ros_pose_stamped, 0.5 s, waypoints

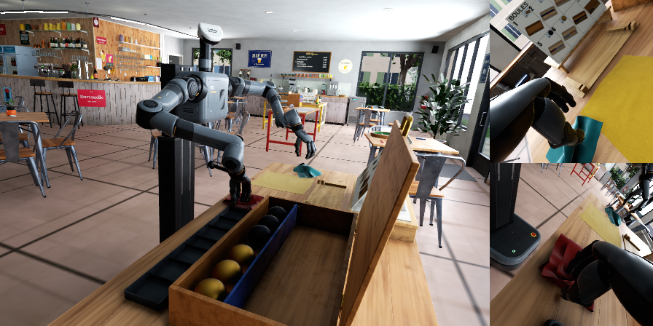R 408 -361 25, 0 -5 -100, 2 100 -5, 25, tips 17 26 124, 25 68 125, 6 68 124, -14 67 121. L 559 180 123, 0 0 -100, -93 37 0, 44, tips 17 -16 123, 26 -77 125, 6 -77 125, -15 -77 121. Base. Camera 848 -1445 495, -34 90 -26, 93 37 6
right_pose: {position: {x: 0.4082, y: -0.3605, z: 0.0251}, orientation: {x: 0.010, y: 1.000, z: -0.026, w: 0.001}}
right_gripper: {position: 0.0250}
right_thumb: {thumb_x: 0.0171, thumb_y: 0.0260, thumb_z: 0.1239}
right_index: {index_x: 0.0254, index_y: 0.0675, index_z: 0.1247}
right_middle: {middle_x: 0.0056, middle_y: 0.0676, middle_z: 0.1244}
right_ring: {ring_x: -0.0144, ring_y: 0.0673, ring_z: 0.1210}
left_pose: {position: {x: 0.5586, y: 0.1795, z: 0.1228}, orientation: {x: 0.563, y: -0.826, z: -0.002, w: 0.000}}
left_gripper: {position: 0.0440}
left_thumb: {thumb_x: 0.0168, thumb_y: -0.0164, thumb_z: 0.1235}
left_index: {index_x: 0.0263, index_y: -0.0769, index_z: 0.1245}
left_middle: {middle_x: 0.0056, middle_y: -0.0769, middle_z: 0.1246}
left_ring: {ring_x: -0.0153, ring_y: -0.0773, ring_z: 0.1213}
base: {forward: 0.0000, left: 0.0000, turn_left: 0.000}

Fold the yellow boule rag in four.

right_pose: {position: {x: 0.4070, y: -0.3822, z: 0.0379}, orientation: {x: 0.011, y: 0.998, z: -0.061, w: -0.001}}
right_thumb: {thumb_x: 0.0172, thumb_y: 0.0255, thumb_z: 0.1238}
right_index: {index_x: 0.0254, index_y: 0.0671, index_z: 0.1247}
right_middle: {middle_x: 0.0056, middle_y: 0.0669, middle_z: 0.1244}
right_ring: {ring_x: -0.0146, ring_y: 0.0671, ring_z: 0.1207}
left_pose: {position: {x: 0.5586, y: 0.1796, z: 0.1228}, orientation: {x: 0.563, y: -0.826, z: -0.002, w: 0.000}}
left_gripper: {position: 0.0438}
left_thumb: {thumb_x: 0.0170, thumb_y: -0.0170, thumb_z: 0.1239}
left_index: {index_x: 0.0263, index_y: -0.0762, index_z: 0.1250}
left_middle: {middle_x: 0.0056, middle_y: -0.0761, middle_z: 0.1249}
left_ring: {ring_x: -0.0156, ring_y: -0.0779, ring_z: 0.1212}
base: {forward: 0.0001, left: 0.0000, turn_left: 0.000}
